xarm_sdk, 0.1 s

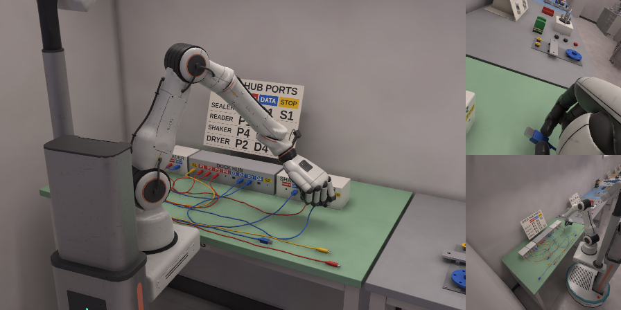R 490 -397 67, 22 -9 -97, -34 -94 1, 1, tips 24 50 154, 26 82 157, 10 64 89, -14 61 80, -31 59 73. Base. Camera -1066 -736 831, 87 36 -35, 38 -92 -1
arm.set_servo_cartesian([489.5, -396.9, 66.5, 179.6, -13.4, -19.8])
arm.set_gripper_position(8)
arm.move_thumb(24.5, 50.4, 154.3)
arm.move_index(25.6, 81.8, 156.8)
arm.move_middle(9.5, 64.3, 88.8)
arm.move_ring(-14.1, 60.9, 79.5)
arm.move_little(-31.1, 59.0, 72.5)
base.move(0.0, 0.0, 0.0)

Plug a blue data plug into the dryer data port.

arm.set_servo_cartesian([500.1, -386.2, 53.4, 180.0, -15.3, -11.9])
arm.set_gripper_position(0)
arm.move_thumb(27.5, 74.1, 141.2)
arm.move_index(30.6, 58.7, 142.5)
arm.move_middle(9.6, 63.9, 89.1)
arm.move_ring(-14.5, 60.6, 79.3)
arm.move_little(-30.0, 58.1, 73.1)
